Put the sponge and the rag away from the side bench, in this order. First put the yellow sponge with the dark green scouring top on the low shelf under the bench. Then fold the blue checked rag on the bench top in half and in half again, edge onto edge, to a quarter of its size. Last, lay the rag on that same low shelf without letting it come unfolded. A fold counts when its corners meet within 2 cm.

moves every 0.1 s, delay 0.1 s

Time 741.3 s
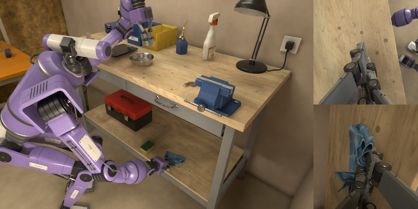C533 R522781499558550564466586463000e439698412 L488582521523595479433500426000e448582589

R497500493
R497499496500500500512
R498497498
R500494499500500500524
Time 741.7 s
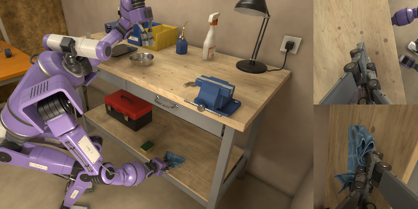C533 R520781497558550564466586463000e437699409 L488582521523595479433500426000e448582589

R501492501
R502493501500500499534
R501494502
R501495501
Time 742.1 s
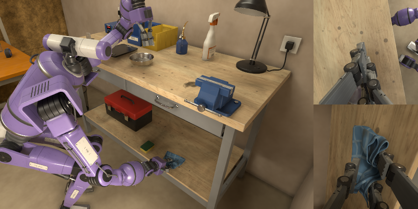C533 R520778497558550564466586463032e435700408 L488582521523595479433500426000e448582589

R501497501
hold
hold
hold
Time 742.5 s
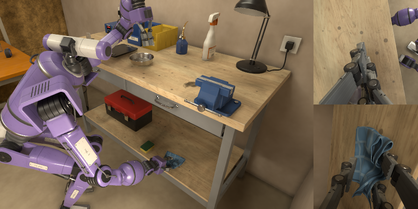C533 R521777497558550564467587463034e434700408 L488582521523595479433500426000e448582589

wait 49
R498500498
R495500495
R492500492
R491500490
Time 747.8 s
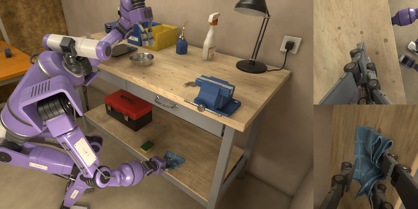C533 R519777496558550564466587463034e433700407 L488582521523595479433500426000e448582589

R491499490
R491500490
R491500490
R491499490
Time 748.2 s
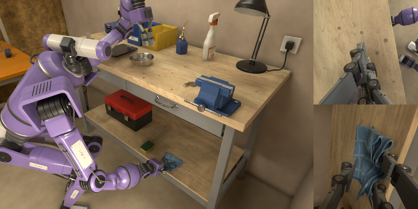C533 R515777491558550564466587463034e428701402 L488582521523595479433500426000e448582589

R490496489500500501500e489500487
R490490489499500502500e485501486
R491481491497500503500e479502488
R492474492496500503500
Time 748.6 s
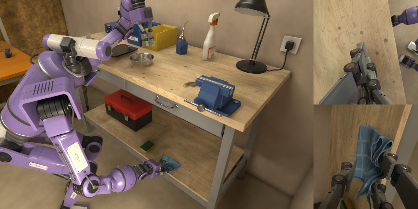C533 R511773486557552563464585462034e422701397 L488582521523595479433500426000e448582589

R493471492496500504500
R493472491496500504500
R495477493496500503500
R496483495497500502500
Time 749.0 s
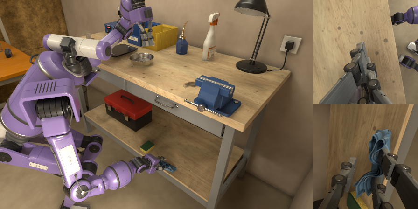C533 R508761482554560560460580456034e413702393 L488582521523595479433500426000e448582589

R498490498
hold
hold
hold
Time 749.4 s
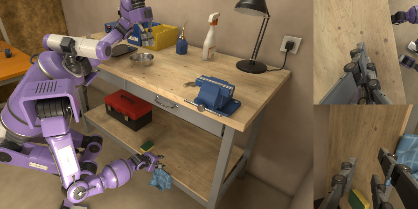C533 R507757481553562558459579455034e411702392 L488582521523595479433500426000e448582589

hold
hold
hold
hold
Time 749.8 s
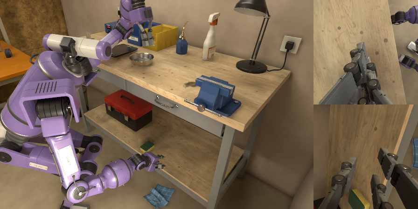C533 R507757481553561558459579455034e411702392 L488582521523595479433500426000e448582589

hold
hold
hold
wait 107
R498503496497500503500 L505496490
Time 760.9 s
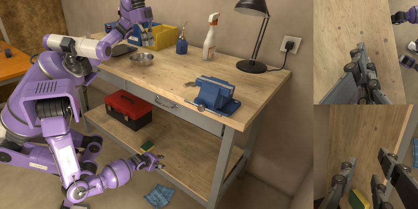C533 R507757481553561559459579455034e411702392 L488582521523595479433500426000e448582589

R495507491495501506503 L511491479e515490483
R494510486493501508500e503498497 L516487469e520484474
R491511483490501509505e505498496 L519483463500500500500e523481467
R491512482489501510500e506498497 L521482459e523480462
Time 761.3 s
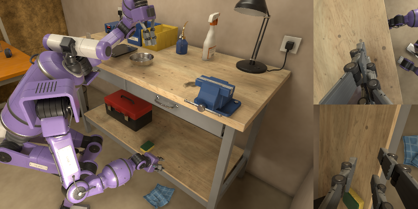C533 R505760478548569554452572450034e411702392 L492578513523595479433500426000e454578582

R491513481489502511500e507498499 L521482459e520481461
R491512481490502510500 L521482459e517480460
R491511482490501510504 L521482460
R491512482489501511500 L521482459
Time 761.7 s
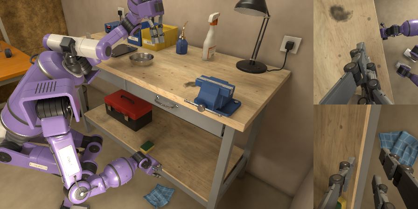C533 R501766470538583540441555441039e414701391 L502570495522595480433500426000e464569564

R491513482489502511500 L521482459
R490513482489502511500 L521482459
R490512481489501511505 L521482460
R491511481490501510500 L521482460e498480450
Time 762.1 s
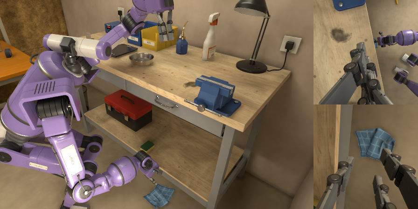C533 R496771461524594525432535435043e418700391 L511562477522595479433499426000e469562543

R491511482490501510500 L521482461e493480448
R492510486491501509500 L517484467
R495507490493501506500 L513489475
R497504494 L508495488
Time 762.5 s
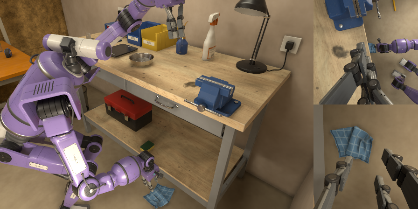C533 R493776454510599511428515433048e423700393 L519554460522595480433499426000e466553520

R499501498499500501500 L503498497
hold
hold
hold
